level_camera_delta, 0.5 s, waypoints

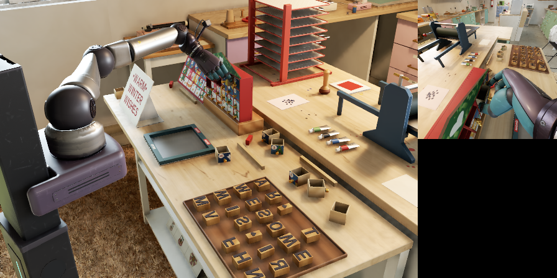R 48 574 1507, 54 80 26, 44 0 -90, 25, tips 15 19 124, 15 73 125, 7 45 63, -10 43 56, -22 42 51. Base. Camera 788, -1 49 87, 100 3 0

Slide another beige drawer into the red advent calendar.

R500500500500500500510t500493500i500507500m500499507r500497503l501497503
